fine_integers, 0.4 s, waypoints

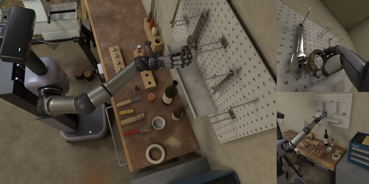R 717 -106 538, 99 17 0, 11 -68 73, 68, tips 14 0 105, 18 82 105, 3 80 105, -11 75 102. Camera 472 -510 1255, 4 35 -94, 99 -13 0
71685,-10577,53807,17178,9197,18530,6798,1433,46,10463,1762,8194,10499,328,8013,10533,-1055,7546,10227

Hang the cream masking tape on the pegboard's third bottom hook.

65965,-11519,54382,17164,9174,18542,8060,1308,-1061,10365,1764,8926,10395,326,8944,10535,-1057,8786,10229
